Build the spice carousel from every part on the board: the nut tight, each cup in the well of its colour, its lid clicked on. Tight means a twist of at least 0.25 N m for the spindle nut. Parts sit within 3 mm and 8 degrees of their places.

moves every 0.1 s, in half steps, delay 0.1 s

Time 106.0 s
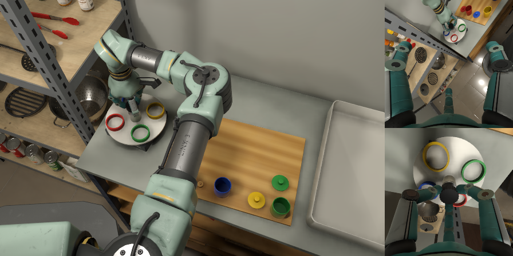C558 R448704397500600500434500424032t500477646i521512646m480512646e504634355 L384628347548573548564508424142t500582647i571459647m429459647e299625323

R501504496500618500500
R501504496498618500500
R501504496498616500500
R501504496500616500500
R501504496500618500500
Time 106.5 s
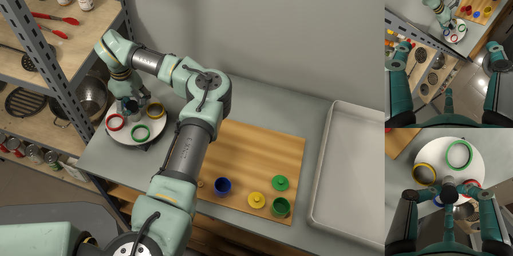C558 R448704397500600500400500495032t500476646i522512645m480512645e504638355 L384628347548573548564508424142t500582647i571459647m429459647e299625323

R501504496500618500500t500515494i481489491
R501506496500616500500
R501504496500588500500
R501504496500554500500
hold
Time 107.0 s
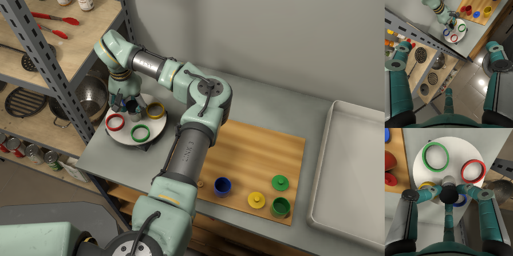C558 R448704397500600500422500563032t500476646i521512645m480512645e504643354 L384628347548573548564508424142t500582647i571459647m429459647e299625323

hold
hold
hold
R500498498500500500500
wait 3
R500498498500500500500
hold
